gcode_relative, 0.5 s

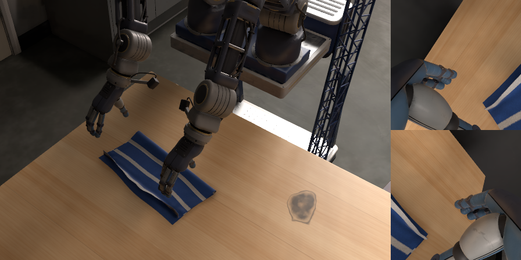R 776 -33 986, -1 0 -100, 99 -12 -1, 81, tips 13 -10 103, 18 88 105, 3 90 105, -11 90 102. L 810 216 988, 0 0 -100, -99 12 0, 81, tips 13 11 103, 18 -88 105, 3 -90 105, -10 -90 102. Camera 1390 688 1910, -56 -41 -72, -60 80 1

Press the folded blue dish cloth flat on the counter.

T1 G91 G1 X-31.8 Y7.8 Z-62.0 A1.6 B9.6 C-1.0 S80.6
T2 G91 G1 X-37.5 Y3.7 Z-62.5 A1.5 B10.1 C-1.0 S80.6
